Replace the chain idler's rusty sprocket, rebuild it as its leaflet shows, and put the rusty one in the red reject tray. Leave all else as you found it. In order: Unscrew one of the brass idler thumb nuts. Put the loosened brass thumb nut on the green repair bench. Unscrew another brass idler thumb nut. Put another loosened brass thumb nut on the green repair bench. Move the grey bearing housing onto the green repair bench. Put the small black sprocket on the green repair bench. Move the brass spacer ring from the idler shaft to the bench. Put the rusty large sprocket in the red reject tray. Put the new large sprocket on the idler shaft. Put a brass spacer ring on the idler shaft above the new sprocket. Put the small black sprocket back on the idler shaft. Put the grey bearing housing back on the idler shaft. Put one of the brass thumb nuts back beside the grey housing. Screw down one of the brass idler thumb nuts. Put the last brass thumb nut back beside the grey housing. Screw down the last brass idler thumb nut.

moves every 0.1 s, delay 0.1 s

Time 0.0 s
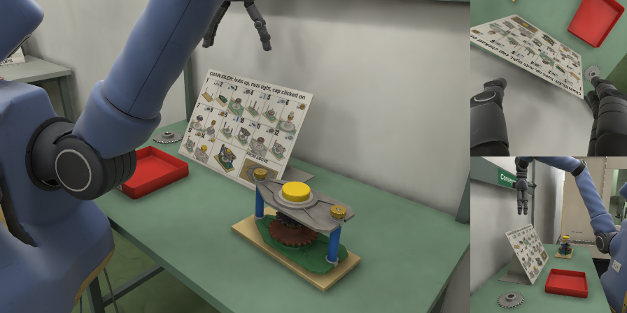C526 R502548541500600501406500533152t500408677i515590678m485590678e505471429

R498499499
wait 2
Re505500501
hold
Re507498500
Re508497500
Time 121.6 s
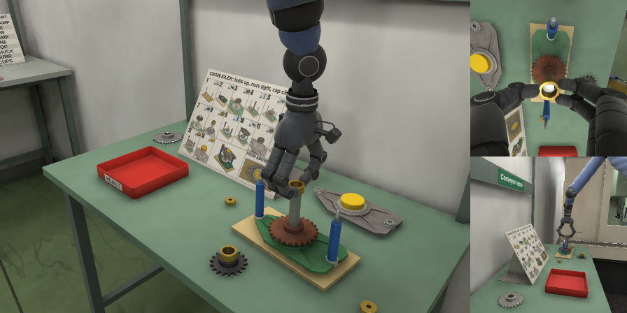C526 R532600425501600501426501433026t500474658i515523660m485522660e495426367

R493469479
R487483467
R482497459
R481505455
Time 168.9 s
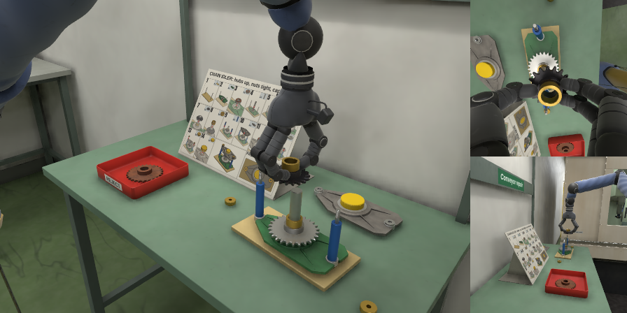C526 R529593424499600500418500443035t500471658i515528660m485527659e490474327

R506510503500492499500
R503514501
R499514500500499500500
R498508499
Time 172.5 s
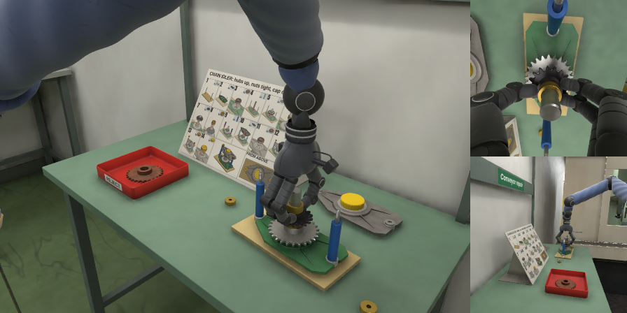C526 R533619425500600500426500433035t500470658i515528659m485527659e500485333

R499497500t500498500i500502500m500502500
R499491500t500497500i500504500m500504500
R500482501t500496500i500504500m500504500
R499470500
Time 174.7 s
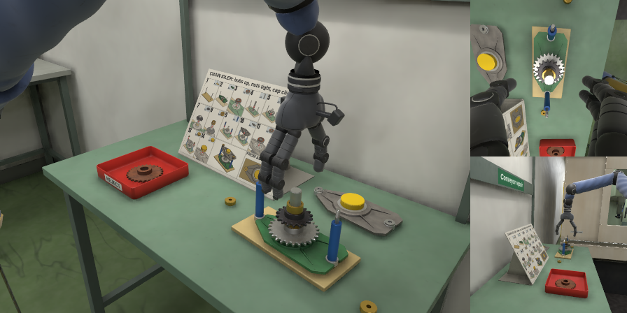C526 R532595425500600500426500433136t500419679i515578679m485578679e492475329

hold
Ri500504499m500504499
R501497502t500507500i500491500m500491500
R505494504t500512500i500488500m500488500
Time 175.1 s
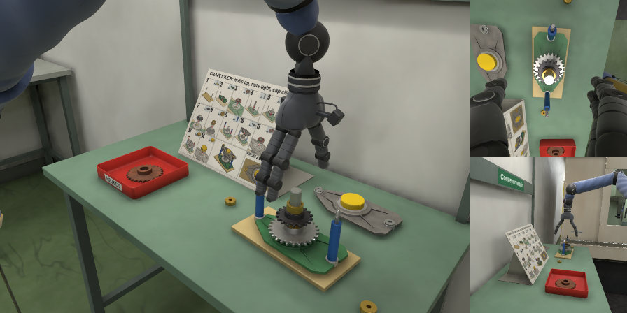C526 R532595425500600500426500433152t500409677i515590678m485590678e492475329

R512494509i500490499
R521496514t500502500i500501500m500501500
R530498519t500498499i500499499m500499499
R537500524t500500499
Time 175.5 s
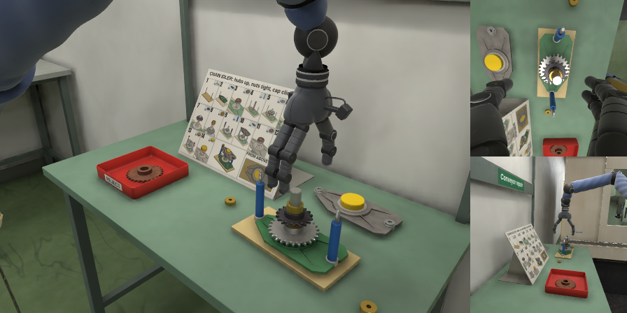C526 R538593429500600500426500433137t500420677i515579678m485579679e495475334

R541500526t500501500i500499500m500499500
R542500526t500509502i500494502m500494502
R541502525t500501500i500499500m500499500
R539506525t500500499i500500499m500500499
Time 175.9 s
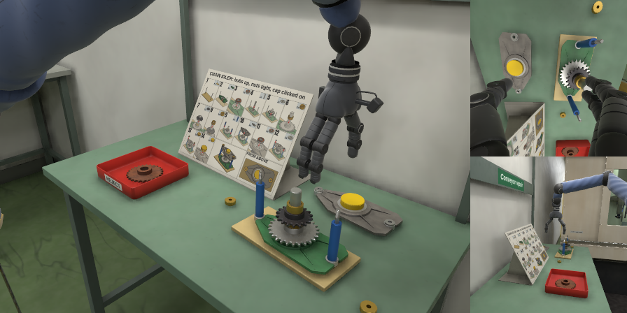C526 R556593440499600500426499433134t500421677i515578679m485578679e504478348

R537514523e523523533
R535523522e523527532
R528529518i500501500e519521531
R520531513e512511528
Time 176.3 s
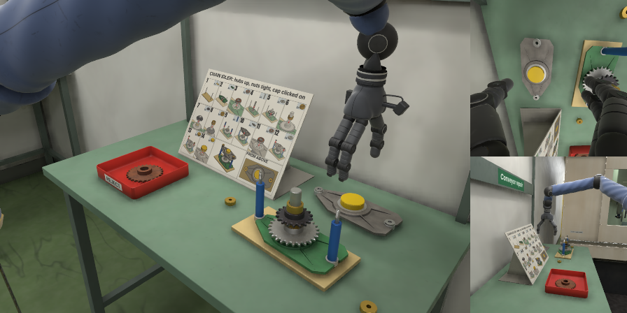C526 R572600450498600500426499433134t500421676i515577678m485577678e513486362

R511527508e508509519
R503520502e507512508
R500511499
R500504498
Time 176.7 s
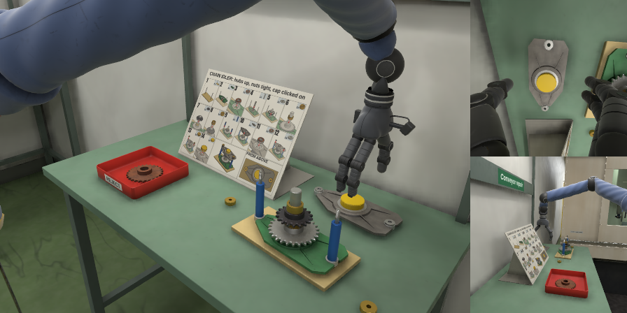C526 R579613454499600500426499433134t500421676i515578678m485578678e517490370

R499500499
hold
hold
hold
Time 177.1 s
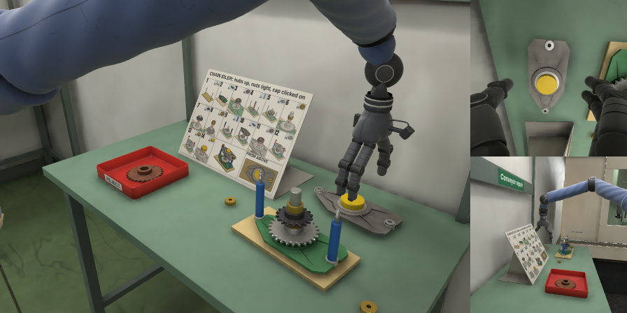C526 R579614454500600500426500433134t500421676i515578678m485578678e517490370

hold
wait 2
R498498498
hold
R499497499
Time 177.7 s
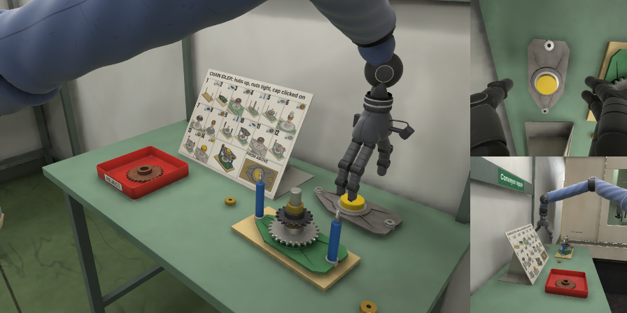C526 R579614454500600500426500433134t500421676i515578678m485578678e517490370

hold
hold
R497506501
R495515504
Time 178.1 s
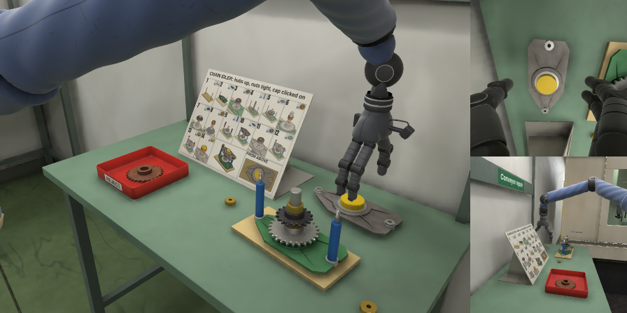C526 R579614454500600500426500433134t500421676i515578678m485578678e517490370

R494523506
R493528507
R494529505
R496527502500500500500
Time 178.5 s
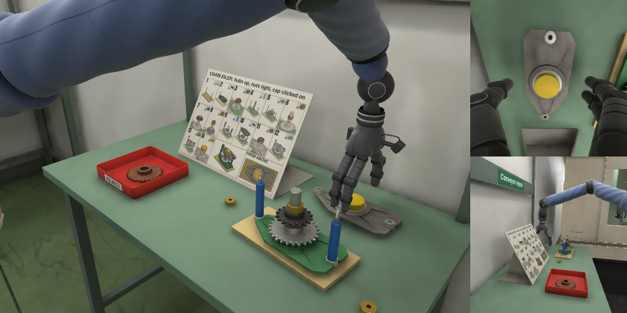C526 R577625457500600500426500433134t500421676i515578678m485578678e520495372

R498521500
R499516499
R499511499
R499507498
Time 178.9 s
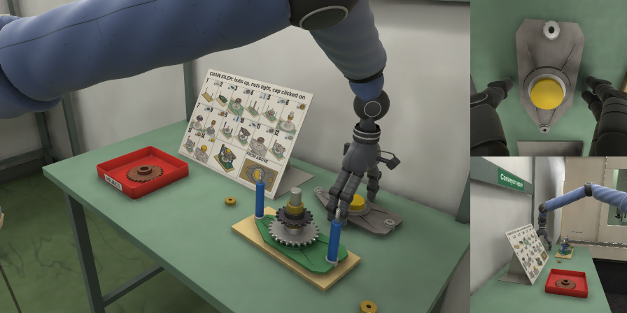C526 R576635457499600500426499433134t500421676i515578678m485578678e522500374

R499502499
R499501499
hold
Rt500500501m500500501
Rt500505501i500495501m500494501
Rt500513500i500487500m500487500
Rt500512500
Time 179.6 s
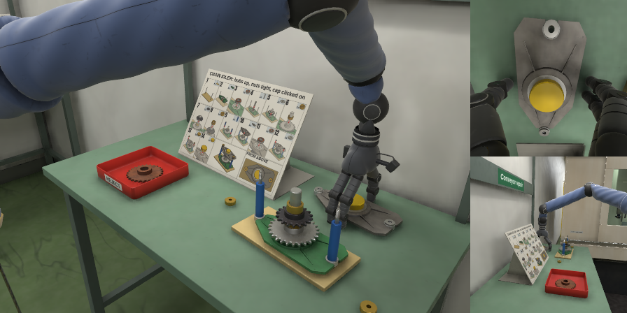C526 R576636457500600500426500433134t500421677i515578678m485578678e522501374

R499502499t500510500i500487500m500487500
Rt500507501i500486501m500486501
Rt500507501i500486501m500486501
Rt500508501i500487501m500488501
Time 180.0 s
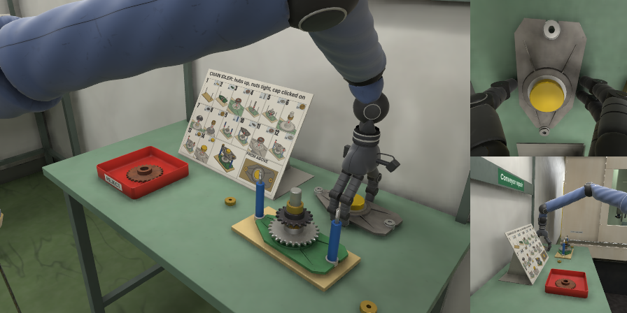C526 R576635457500600500426500433113t500430676i515566677m485565677e522501374

Rt500504501i500495501m500495501
Rt500517501i500486500m500486500
Rt500530500i500476499m500476499
Rt500533499i500474499m500473499
Rt500536498i500469498m500469498
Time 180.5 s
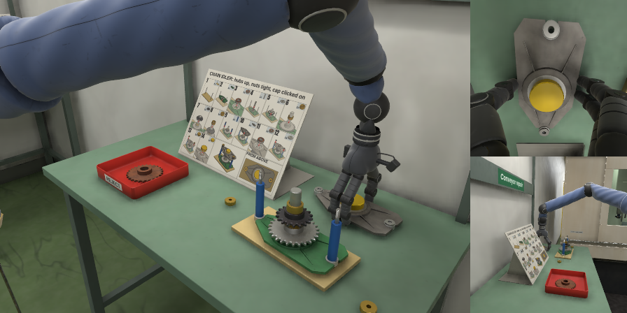C526 R576635457499600500426499433106t500433677i515561678m485561678e522501375

Rt500536497
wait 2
R499501500
R499499500
R499497500
R499494500
R499487499t500535497i500470497m500469497
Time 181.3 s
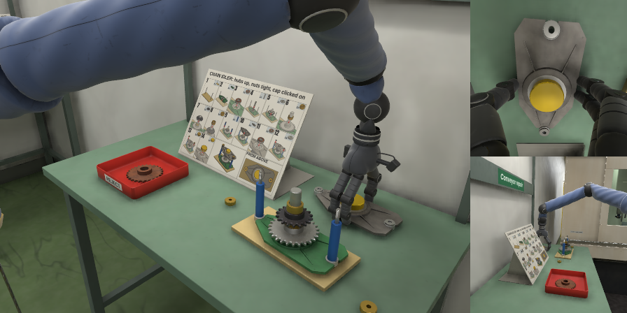C526 R576635457499600500426499433102t500435677i515559678m485559678e522501375

R499479499
R497471497
R494465496
R490460493
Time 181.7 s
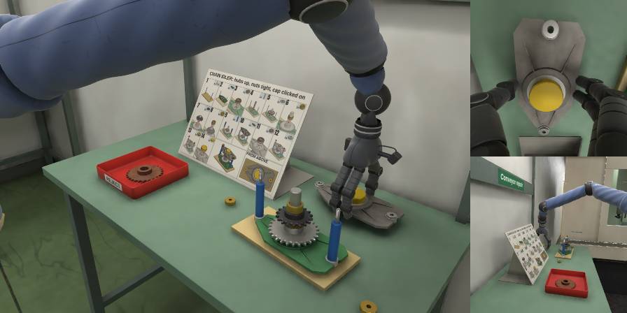C526 R576629457500600500426499433103t500433676i515559678m485559678e520497373

R486459490e491484488
R484459487
R482458485
R480458484
